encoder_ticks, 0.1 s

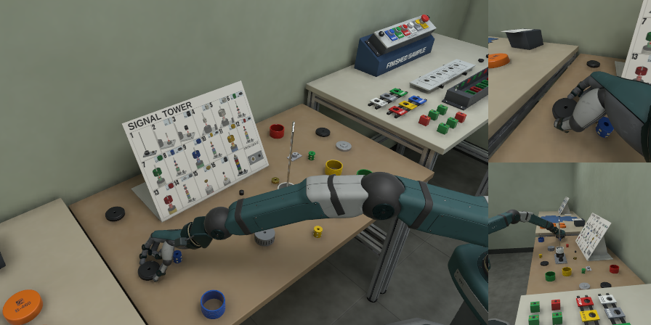R joints 20 68 48 11 54, 864 -255 15, 56 32 -77, 49 -87 0, 32, tips 15 13 124, 15 78 125, 6 44 67. Torso joints 480. Base. Camera 769 405 827, -17 -78 -61, -98 22 1
2277,2827,2599,2173,2668,32,15,13,124,15,78,125,6,44,67,480,0,0,2048

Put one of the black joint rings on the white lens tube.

2281,2790,2627,2182,2667,18,15,29,122,16,62,123,6,44,64,480,0,0,2048
